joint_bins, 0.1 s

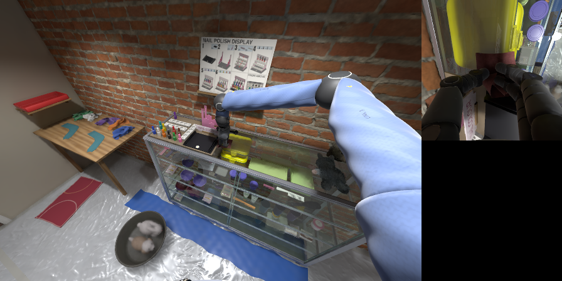R joints 96 23 -110 93 -74 -19 3, 893 -111 1127, 36 -16 -92, -84 37 -40, 11, tips 0 -17 176, 15 17 179, -15 16 179. Torso joints 946. Base. Head 0 40. Camera 142 -7 1771, 76 0 -65, 0 -100 0

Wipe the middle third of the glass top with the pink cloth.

127 128 128 117 131 131 117 27 128 128 128 128 128 128 128 128 128 128 128 128 128 128 128
